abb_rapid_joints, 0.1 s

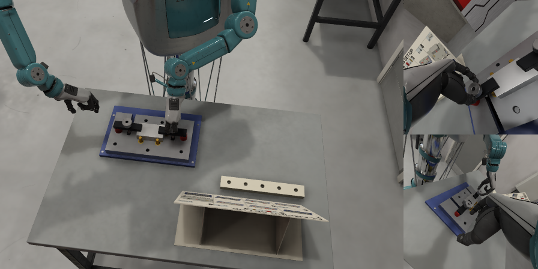R joints 38 103 -87 105 149 -38 -113, 211 -458 182, 0 0 -100, 40 92 0, 41, tips 15 8 124, 15 85 125, 6 43 74. L joints 43 -15 -88 67 8 -67 65, 357 -197 109, 0 0 -100, -90 44 0, 12, tips 1 -26 125, 29 -61 126, 7 -45 70. Torso joints 518. Base. Camera 1033 -456 1180, -47 27 -84, 44 90 4
T_ROB_R: MoveAbsJ [37.6,102.9,-86.8,104.8,149.3,-38.2,-112.6], vmax, fine, tool0;
T_ROB_R: g_MoveTo 40.8;
T_ROB_R: Set_thumb [15.2,8.4,124.2];
T_ROB_R: Set_index [15.1,85.2,125.0];
T_ROB_R: Set_middle [5.9,43.4,74.0];
T_ROB_L: MoveAbsJ [42.8,-15.0,-87.7,66.7,7.9,-66.6,65.2], vmax, fine, tool0;
T_ROB_L: g_MoveTo 12.3;
T_ROB_L: Set_thumb [1.2,-25.7,124.6];
T_ROB_L: Set_index [28.6,-61.5,125.9];
T_ROB_L: Set_middle [6.8,-44.5,69.6];
Set_torso [518.4];
Set_base [0.0,0.0,0.0];

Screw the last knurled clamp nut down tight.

T_ROB_R: MoveAbsJ [37.6,102.9,-86.8,104.8,149.2,-38.2,-112.6], vmax, fine, tool0;
T_ROB_R: g_MoveTo 41.2;
T_ROB_R: Set_thumb [14.8,8.8,124.2];
T_ROB_R: Set_index [15.1,85.4,125.0];
T_ROB_R: Set_middle [5.8,43.5,73.9];
T_ROB_L: MoveAbsJ [42.8,-15.0,-87.7,66.6,7.9,-66.5,65.1], vmax, fine, tool0;
T_ROB_L: g_MoveTo 5.4;
T_ROB_L: Set_thumb [-2.8,-27.7,124.6];
T_ROB_L: Set_index [32.6,-60.5,125.9];
T_ROB_L: Set_middle [6.7,-44.5,69.3];
